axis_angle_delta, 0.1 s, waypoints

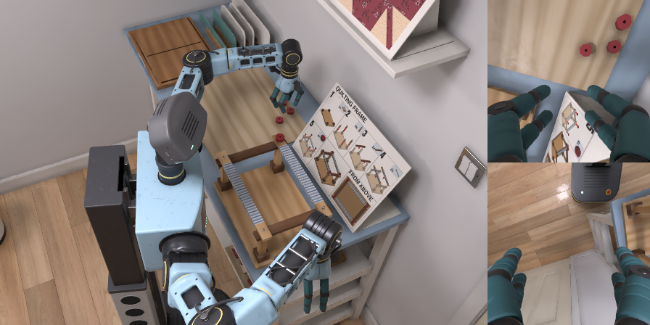R 360 -250 1138, 0 0 -100, 0 100 0, 112, tips 19 -66 131, 19 66 131, -19 66 131, -19 -66 131. L 442 513 991, -1 -2 -100, 82 57 -2, 44, tips 19 30 131, 19 -30 131, -19 -29 131, -19 29 131. Base. Camera 123 -807 2259, 8 64 -76, 99 -11 1

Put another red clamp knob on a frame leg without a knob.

right position: 0.0 -0.1 0.0
left position: 0.6 3.0 -4.0; rotation: 0.43 -0.16 0.89 2.3; gripper: 4.4; thumb: 0.0 0.0 0.0; middle: 0.0 0.0 0.0; ring: 0.0 0.0 0.0
base: 0.0 -0.1 0.0
